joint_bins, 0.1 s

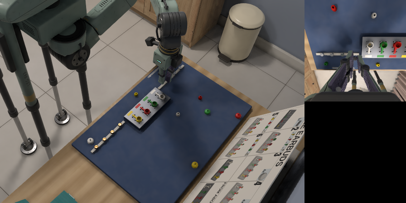R joints -85 111 60 118 -123 -104 -41, 556 118 73, -1 1 -100, -2 -100 -1, 10. Torso joints 603. Base. Camera 932 -541 1006, -30 49 -82, 78 62 8

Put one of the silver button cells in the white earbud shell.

133 130 129 126 127 129 125 17 128 128 128 128
